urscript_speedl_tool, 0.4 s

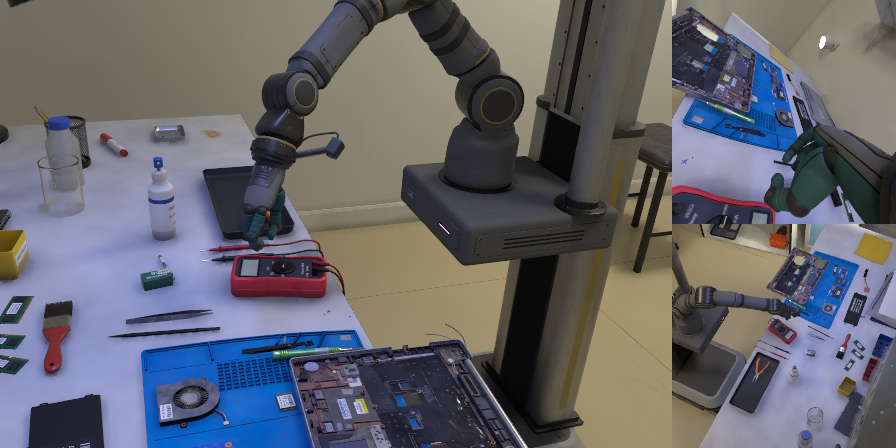R -83 450 835, 0 100 1, -38 1 -92, 10, tips 14 24 91, 14 55 92, 5 37 62. Camera 552, 2 44 90, 100 -4 0

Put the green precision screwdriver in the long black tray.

speedl(in_tool([0.088, 0.150, 0.016, 0.01, -0.01, -0.69]), a=5)
rq_move(221)
set_thumb([0.000, 0.000, 0.000])
set_index([0.000, 0.000, 0.000])
set_middle([0.000, 0.000, 0.000])
